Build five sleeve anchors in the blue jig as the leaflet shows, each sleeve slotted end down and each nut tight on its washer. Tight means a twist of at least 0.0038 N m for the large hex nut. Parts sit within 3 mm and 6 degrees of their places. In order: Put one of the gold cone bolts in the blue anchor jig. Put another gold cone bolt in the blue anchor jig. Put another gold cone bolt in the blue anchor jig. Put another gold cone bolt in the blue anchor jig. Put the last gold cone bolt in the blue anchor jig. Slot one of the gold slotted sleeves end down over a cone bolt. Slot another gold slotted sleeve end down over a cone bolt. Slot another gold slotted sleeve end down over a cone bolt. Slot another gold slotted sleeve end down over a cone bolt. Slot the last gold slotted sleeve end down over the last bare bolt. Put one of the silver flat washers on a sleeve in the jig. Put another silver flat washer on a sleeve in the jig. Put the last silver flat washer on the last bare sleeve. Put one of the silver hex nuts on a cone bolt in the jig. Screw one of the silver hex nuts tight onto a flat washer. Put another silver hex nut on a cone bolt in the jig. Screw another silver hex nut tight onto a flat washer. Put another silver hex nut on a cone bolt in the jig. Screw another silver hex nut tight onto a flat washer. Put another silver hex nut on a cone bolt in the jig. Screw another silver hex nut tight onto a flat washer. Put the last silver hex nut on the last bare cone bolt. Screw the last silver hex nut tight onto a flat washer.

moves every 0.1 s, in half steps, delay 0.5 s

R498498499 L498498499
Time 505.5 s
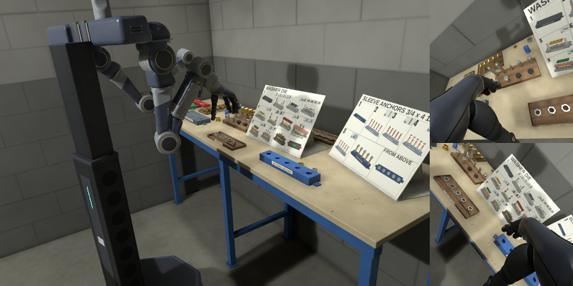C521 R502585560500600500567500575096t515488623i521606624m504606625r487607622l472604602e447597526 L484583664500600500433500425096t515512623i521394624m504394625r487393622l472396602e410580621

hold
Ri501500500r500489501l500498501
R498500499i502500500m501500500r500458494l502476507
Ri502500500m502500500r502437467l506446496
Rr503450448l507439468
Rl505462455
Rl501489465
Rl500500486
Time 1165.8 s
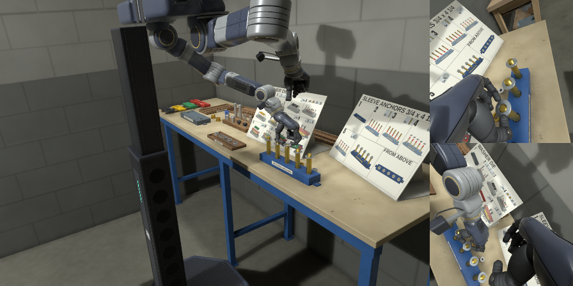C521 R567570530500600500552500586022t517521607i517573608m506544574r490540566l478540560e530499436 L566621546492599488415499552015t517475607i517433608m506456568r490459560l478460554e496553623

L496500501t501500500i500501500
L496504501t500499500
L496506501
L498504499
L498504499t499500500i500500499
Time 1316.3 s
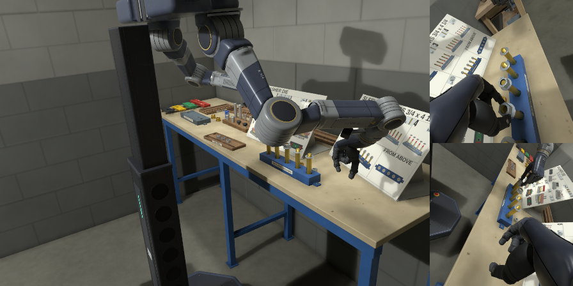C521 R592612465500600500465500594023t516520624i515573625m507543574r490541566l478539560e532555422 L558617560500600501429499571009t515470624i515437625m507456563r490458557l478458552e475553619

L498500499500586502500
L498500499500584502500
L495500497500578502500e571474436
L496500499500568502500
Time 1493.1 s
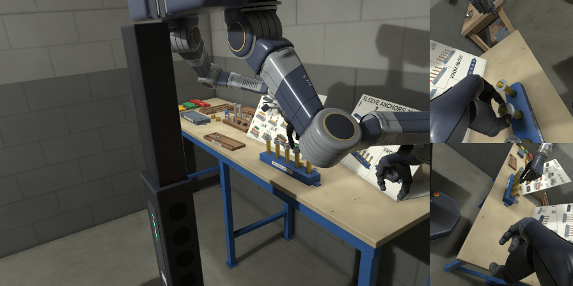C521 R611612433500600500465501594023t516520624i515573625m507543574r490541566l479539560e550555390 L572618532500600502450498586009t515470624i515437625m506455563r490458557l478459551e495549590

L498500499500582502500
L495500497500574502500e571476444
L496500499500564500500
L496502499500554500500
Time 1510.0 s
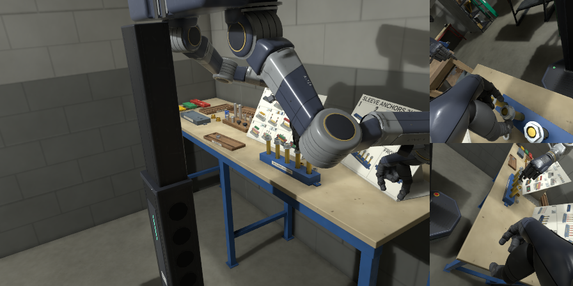C521 R611613432500600500465500594023t516520624i515573625m507543574r490541566l479539560e550555390 L572614533500600501504499600023t515480624i515427626m506457574r490460566l479461559e507545587

L443498583500472500500e411500515
L443498583500470502500
L443496583500470502500
L443498581500470500500e421494498
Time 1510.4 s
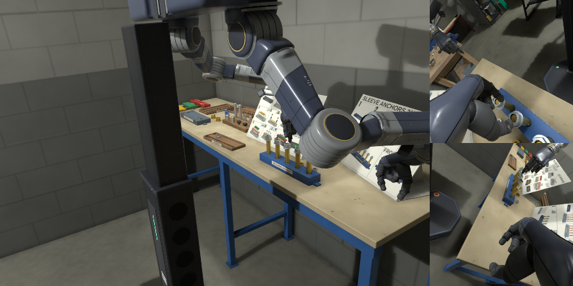C521 R611612433500600500465500594023t516520624i515573625m507543574r490541566l479539560e550555390 L565610545500600500490500599023t515480624i515427626m506457574r490460566l479461559e494544594

L445498581500472500500
L447500580500472500500
L448502578500470500500e441494487
L453504571500468502500
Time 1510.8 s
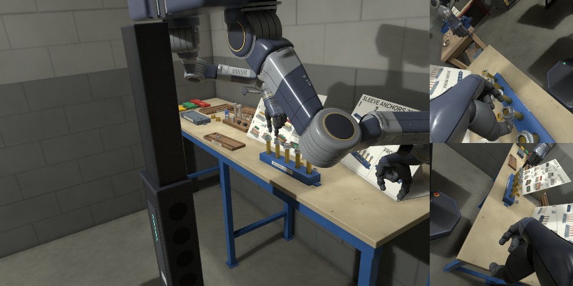C521 R610612433500600500465500594023t516520624i515573625m507543574r490541566l479539560e550555390 L551609565500600500465500594023t515480624i515427626m506457574r490460566l479461559e468544597

L459504561502470501500
L475502535502482500500
L490500511
hold
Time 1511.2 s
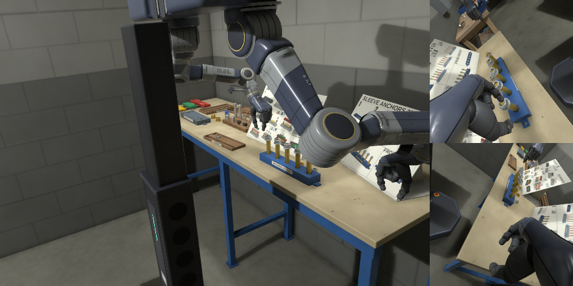C521 R610612433500600500465500594023t516520624i515573625m507543574r490541566l479539560e550555390 L541609581500600500447500585023t515480624i515427626m506457574r490460566l479461559e456543596

hold
hold
hold
L500498498
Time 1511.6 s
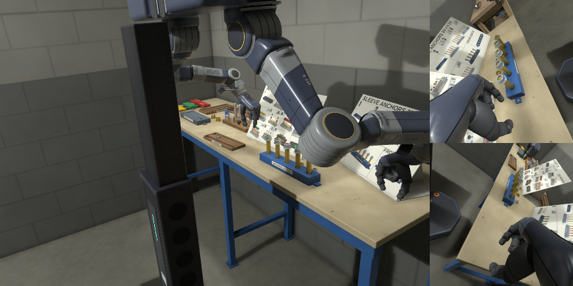C521 R610612433500600500465501594023t516520624i515573625m507543574r490541566l479539560e550554390 L533610594500600500431500572023t515480624i515427626m506457574r490460566l479461559e446543593

hold
hold
hold
L485506522500486500500
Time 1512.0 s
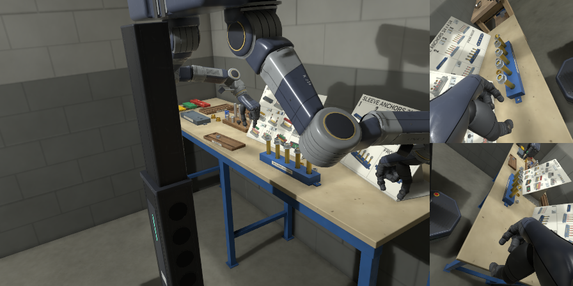C521 R610612433500600500465501594023t516520624i515573625m507543574r490541566l479539560e550554390 L533610594500600501431499572023t515480624i515427626m506457574r490460566l479461559e446543593

L471512544500472500500e472504486
L466516547500466500500
L465518545500466500500
L467518545500466500500
L470518546500466500500e477504483
L468518547502466500500
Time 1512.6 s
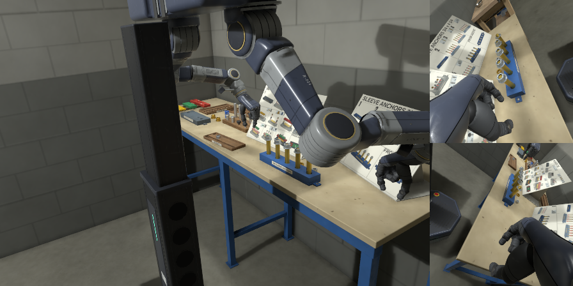C521 R611612433500600500465501594023t516520624i515573625m507543574r490541566l479539560e550554390 L532610596499600501428499569023t515480624i515427626m506457574r490460566l479461559e445543592

L468518547502466500500
L467518545500466500500
L467518545500466500500e489506486
L469518544502466500500
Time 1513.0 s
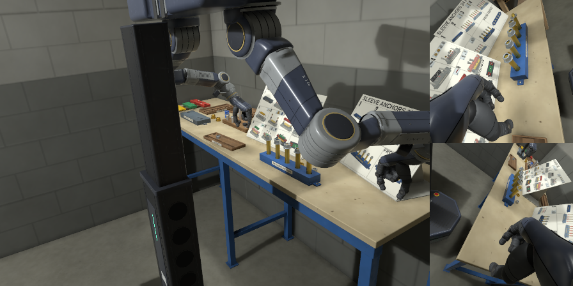C521 R610612433500600500465501594023t516520624i515573625m507543574r490541566l479539560e550555390 L524615608499600500411499545023t515480624i515427626m506457574r490460566l479461559e437545587

L469520544502466500500
L467520545500466500500
L469518544500468500500e496504493
L469518544502468500500
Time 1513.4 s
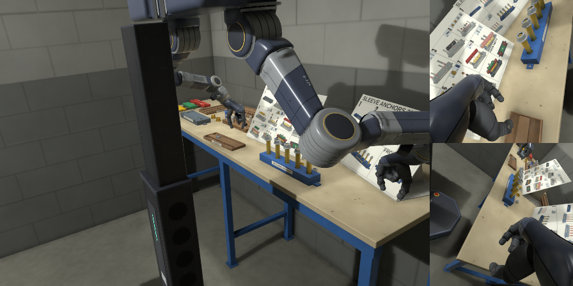C521 R610612433500600500465501594023t516520624i515573625m507543574r490541566l479539560e550555390 L518619619499600500402499520023t515480624i515427626m506457574r490460566l479461559e434547583

L469518542502470500500i499499500
L469520542500476500500
L471520542500480500500t500501500e510504506
L472522539502484500500
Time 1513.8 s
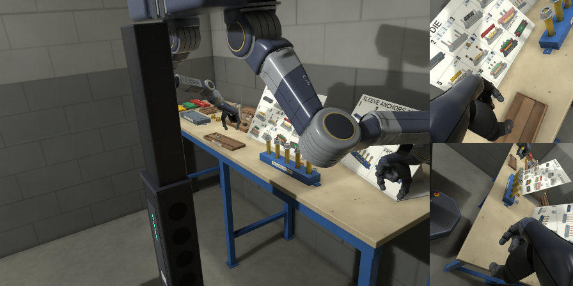C521 R610612433500600500465501594023t516520624i515573625m507543574r490541566l479539560e550555390 L512623628499600500400499497023t515480624i515427626m506457574r490460566l479461559e432549580

L473522541502490500500i500499499
L474520537500494500500
L475520533500494500500i500499500
L480518529t500501500
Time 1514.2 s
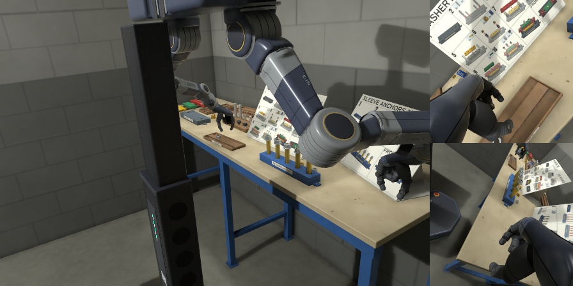C521 R610612433500600500465501594023t516520624i515573625m507543574r490541566l479539560e550555390 L505628638500600500403500475023t515480624i515427626m506457574r490460566l479461559e433550579

L483514523502498500500
L488508517
L492504510500498500500
L495502505
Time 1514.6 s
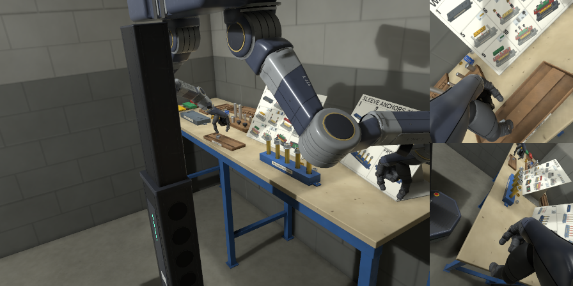C521 R610612433500600500465501594023t516520624i515573625m507543574r490541566l479539560e550555390 L499633648500600500406500466024t515480624i515426625m506456574r490460566l479461559e438552581

L496500501
hold
hold
L498502499
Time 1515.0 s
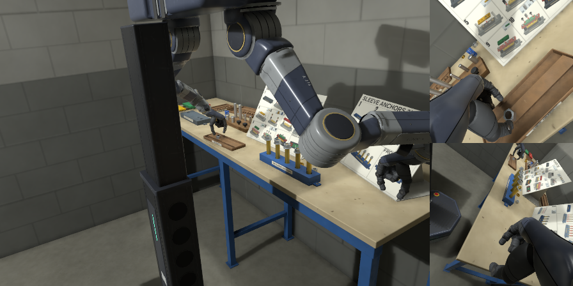C521 R610612433500600500465501594023t516520624i515573625m507543574r490541566l479539560e550555390 L496636653500600500406500465025t515481624i515425626m506456574r490460566l479461559e441553583

L495506497
L495510497
L495512497500502500500i500501500
L495514495t500499501
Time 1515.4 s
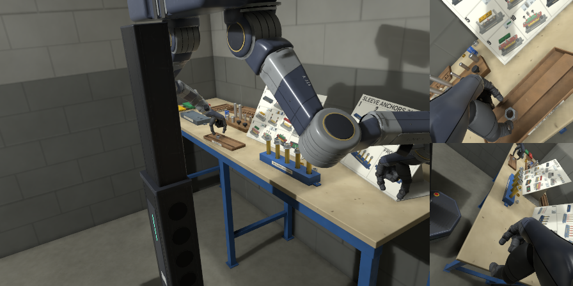C521 R610612433500600500465501594023t516520624i515573625m507543574r490541566l479539560e550555390 L496636653500600500407500464025t515481624i515425626m506456574r490460566l479461559e442553583

L495514495
L496512499t501495499i501506499m500500499r500500499l500500499
L498506500t500499500i500501500m500500501r500499500l500499500
L500502498m500500501r500499500
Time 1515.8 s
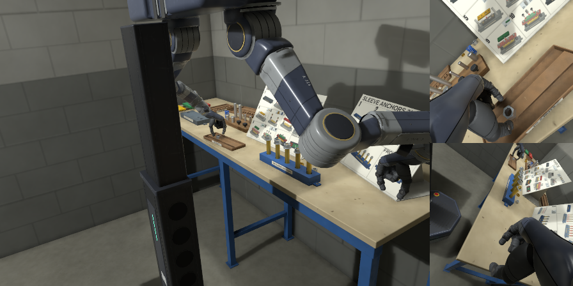C521 R610612433500600500465501594023t516520624i515573625m507543574r490541566l479539560e550555390 L495638653500600500407500464025t515481624i515425626m506456574r490460566l479461559e443554583

L500500498m500500501r500500501l500500501
L498500499t500501500
hold
hold
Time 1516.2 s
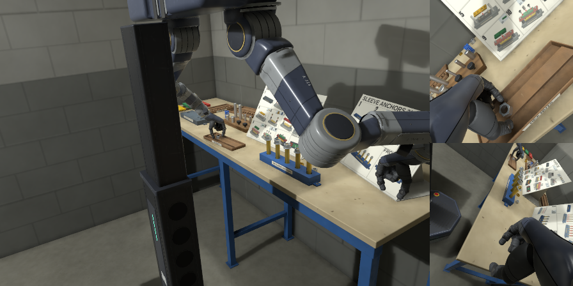C521 R610612433500600500465501594023t516520624i515573625m507543574r490541566l479539560e550555390 L494641653500600500406500465020t515478624i515429625m506457574r490460566l479461559e445555583

Lt500494500i500505500
Lr500500499
Li500506500
Lt500495500i500506500
Lt500496500i500506500
Lt500495500i500506500
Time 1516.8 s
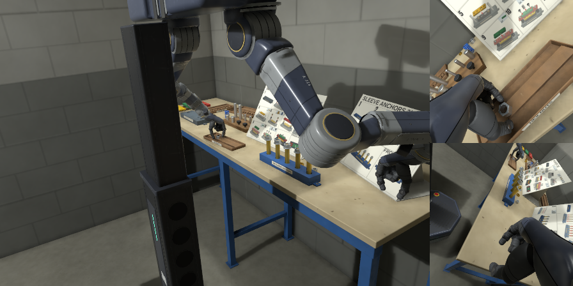C521 R610612433500600500465501594023t516520624i515573625m507543574r490541566l479539560e550555390 L494642653500600500406500465023t515480625i515426626m506457574r490460567l479461560e445555583

Lt500498500i500502500
Lt500496499i500505499m500500499l500500499
Lt500492497i501509497m500500497r500500497l500500497
Lt501491497i502510497l501500497
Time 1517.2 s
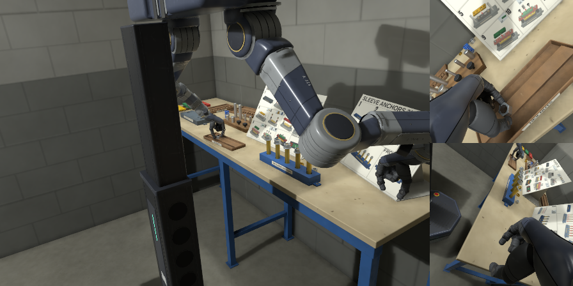C521 R610612433500600500465501594023t516520624i515573625m507543574r490541566l479539560e550555390 L494642653500600500406500465012t515473625i515434626m506457574r490460566l479461560e445555583

Lt501490497i502511497m500500497r500500497
Li501510498m500500497r500500497l501500497
Lt501490498m500500497
Lm500500497r500500497l500500498
Lm500500497r500499497l500500498
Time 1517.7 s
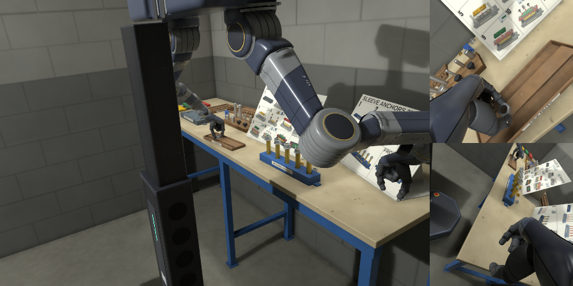C521 R610612433500600500465501594023t516520624i515573625m507543574r490541566l479539560e550555390 L494642653500600500406500465010t515471624i515436626m506457573r490460565l479461559e445555583

hold
Lm500500497r500499497l500499498
hold
Lm500500497r500499498
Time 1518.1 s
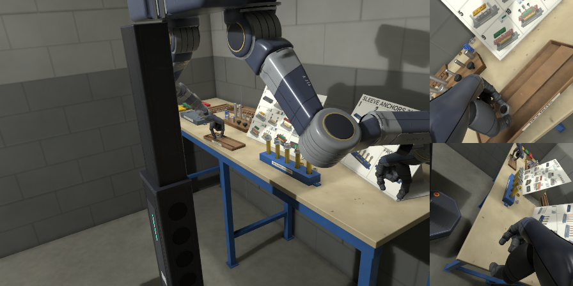C521 R610612433500600500465501594023t516520624i515573625m507543574r490541566l479539560e550555390 L494642653500600500406500465009t515471624i515437626m506456569r490460561l480461555e445555583

L500496498m500499498l500499499e495492503
L500492498
L498486500m500499499r499499499l500499499
L498484499
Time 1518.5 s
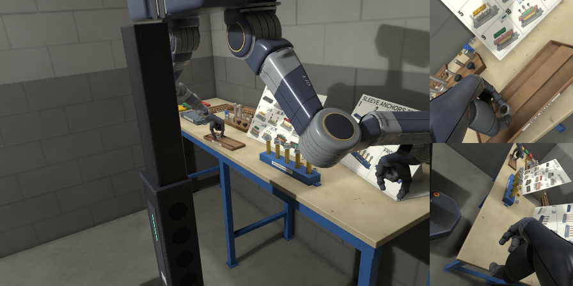C521 R610612433500600500465501594023t516520624i515573625m507543574r490541566l479539560e550555390 L494642653500600500406500465009t515471624i515437626m507456566r490459558l479460552e445555583

L498482499
L498482499
L500486498
L498490499
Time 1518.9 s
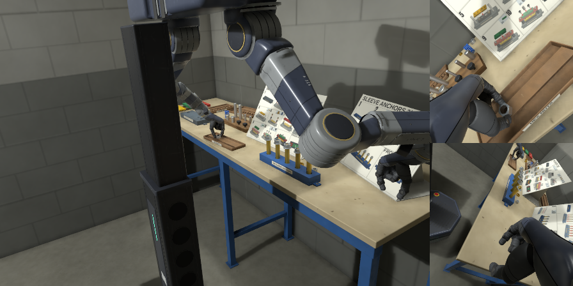C521 R610612433500600500465501594023t516520624i515573625m507543574r490541566l479539560e550555390 L495641653500600500406500465010t515471624i515437626m507455563r490458556l479459551e444554583

hold
L500496498
hold
hold
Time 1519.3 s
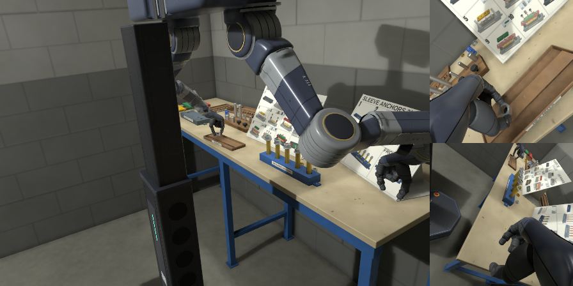C521 R610612433500600500465501594023t516520624i515573625m507543574r490541566l479539560e550555390 L494637653500600500406500465010t515471624i515437626m507455563r489458556l478459551e442553583

hold
L501494496502502500500
L503490493
L506484488500504500500
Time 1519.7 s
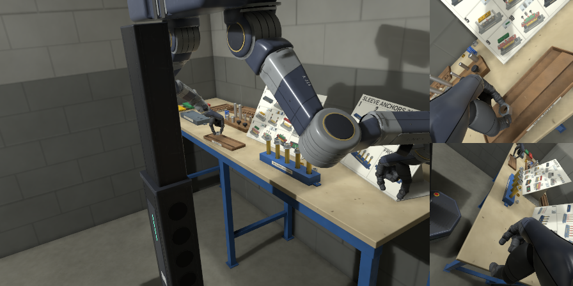C521 R610612433500600500465501594023t516520624i515573625m507543574r490541566l479539560e550555390 L494636653500600500406500465010t515471624i515437626m507455563r489458556l478459551e441553583

L507476486500508500500
L510468481500510500500
L513464476500512500500
L514460474500512500500
L516458472498512500500e480478501
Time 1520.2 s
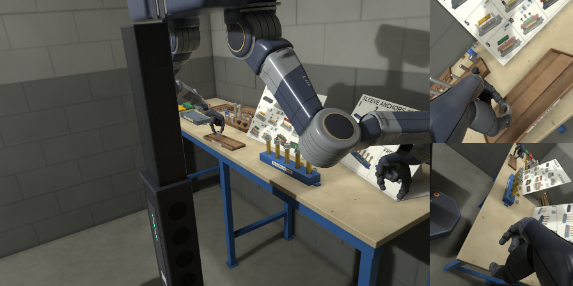C521 R610612433500600500465501594023t516520624i515573625m507543574r490541566l479539560e550555390 L495635652500600501406500466010t515471624i515437626m507455563r489458556l478459551e440552582

L516458472498514500500
L516460470500514500500
L520464464500514500500
L524466462500514500500
